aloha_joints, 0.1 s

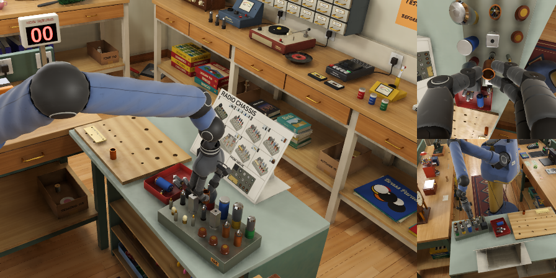R joints 39 139 -71 102 -51 34 -64, 180 -944 171, 16 0 -99, -73 67 -12, 13, tips 0 -18 176, 15 18 177, -15 17 178. Torso joints 606. Base. Camera -1025 -982 1127, 85 3 -53, 8 -99 6
[0.672, 2.418, -1.240, 1.784, -0.893, 0.595, -1.120, 0.08, 0.000, -0.018, 0.176, 0.015, 0.018, 0.177, -0.015, 0.017, 0.178, 0.606, 0.000, 0.000, 0.000]

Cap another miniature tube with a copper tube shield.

[0.660, 2.407, -1.236, 1.784, -0.903, 0.587, -1.099, 0.00, 0.000, -0.008, 0.172, 0.015, 0.010, 0.174, -0.015, 0.009, 0.175, 0.606, 0.000, 0.000, 0.000]
